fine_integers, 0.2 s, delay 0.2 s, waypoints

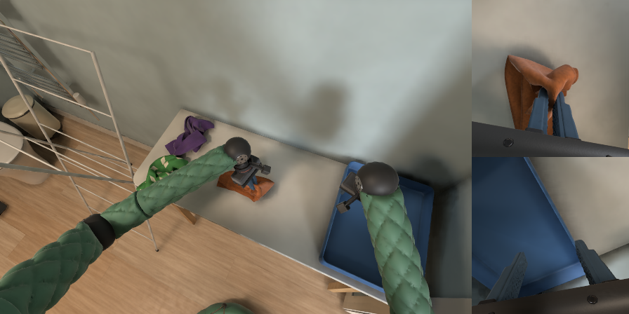R 738 -211 186, 17 -5 -99, 28 96 0, 66. L 690 116 83, -6 -27 -96, -98 22 0, 8. Base. Camera 368 -44 953, 41 27 -87, 43 -90 -8
73840,-21129,18553,4244,29400,-335,6568,69034,11602,8307,18175,-22722,2606,789,0,0,0

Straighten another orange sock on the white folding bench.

73869,-21132,18522,4324,29323,-367,6568,69527,14052,7807,18289,-20594,4399,414,-24,35,7
